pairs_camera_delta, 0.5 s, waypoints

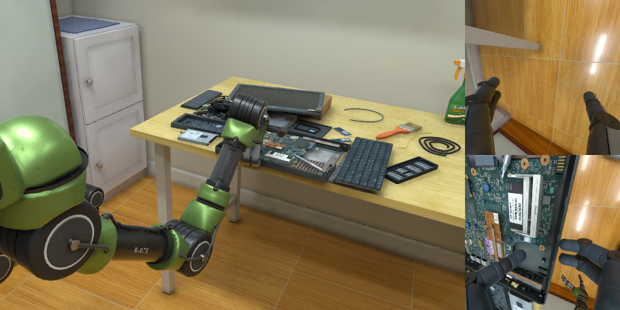R 69 4 1220, 6 69 72, -27 70 -66, 45, tips 0 -31 130, 12 31 130, -12 30 130. L -435 315 1473, 20 60 77, -43 76 -49, 126, tips 0 75 145, 12 -74 147, -12 -74 147. Camera 1314, 3 -89 -45

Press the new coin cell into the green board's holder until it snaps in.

R: position x=-4 y=-16 z=-19 rotation rx=+0.1 ry=+0.0 rz=-0.1 grip=+19 thumb thumb_x=+0 thumb_y=-12 thumb_z=+14 index index_x=+0 index_y=+11 index_z=+16 middle middle_x=+0 middle_y=+13 middle_z=+15 | L: position x=+0 y=+0 z=+0
